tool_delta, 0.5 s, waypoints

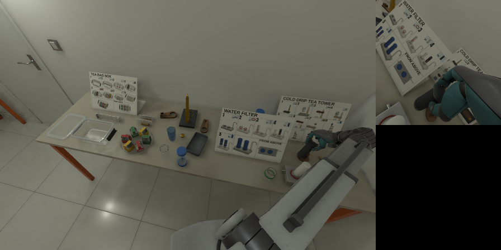R 656 689 480, 0 100 0, -15 0 99, 31, tips 15 23 122, 24 69 123, 6 68 123, -8 28 64, -17 31 56. Base. Head -2 48. Camera 914, 0 74 67, 100 0 0

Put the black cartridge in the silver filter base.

R446410531500500494485t502522493i498488497m500489496r500500499l501500501 B499500500
